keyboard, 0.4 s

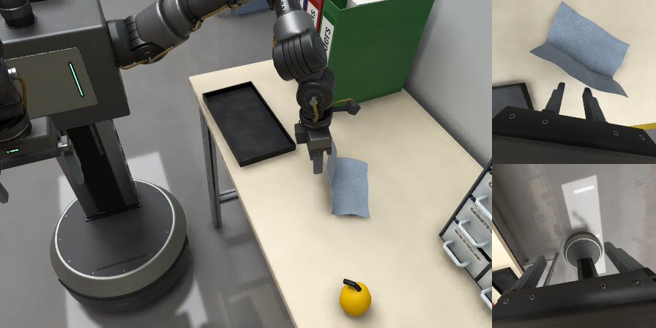R -342 519 414, 0 100 0, -94 0 -34, 110. L 166 695 623, 13 99 -6, 5 -7 -100, 35. Camera 769, 0 75 66, 100 0 0

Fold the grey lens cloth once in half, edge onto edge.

L> d4 r5 i3 e10 j5
